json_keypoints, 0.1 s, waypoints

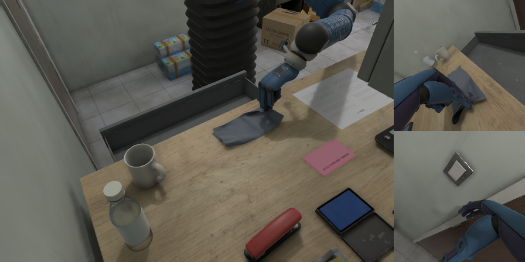R 844 87 516, 0 0 -100, 100 0 0, 116, tips 15 -27 139, 23 111 142, 6 111 142, -11 112 137. L 370 847 187, 10 0 -100, -100 0 -10, 0, tips 17 -29 144, 17 -43 143, 6 -37 67, -9 -36 58. Camera 850 1355 777, -29 -65 -71, -87 48 -9
{"right": {"points": [844.2, 86.8, 636.1, 775.8, 86.6, 516.3, 912.0, 86.6, 515.9], "thumb": [15.0, -27.0, 138.7], "index": [23.0, 110.7, 142.2], "middle": [6.1, 111.0, 142.1], "ring": [-10.5, 111.5, 137.5]}, "left": {"points": [358.6, 846.9, 306.4, 360.3, 847.2, 186.0, 380.2, 847.1, 188.0], "thumb": [17.2, -28.9, 144.2], "index": [16.8, -43.4, 143.4], "middle": [6.3, -36.8, 67.5], "ring": [-8.8, -35.6, 57.6]}}

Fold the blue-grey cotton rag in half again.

{"right": {"points": [844.5, 86.9, 635.9, 776.2, 86.7, 516.1, 912.4, 86.8, 515.8]}, "left": {"points": [355.3, 846.9, 303.8, 357.0, 847.2, 183.4, 376.9, 847.1, 185.4], "thumb": [15.0, -26.4, 144.2], "index": [15.5, -52.9, 141.4], "middle": [6.8, -33.3, 73.0], "ring": [-8.8, -33.6, 63.7]}}
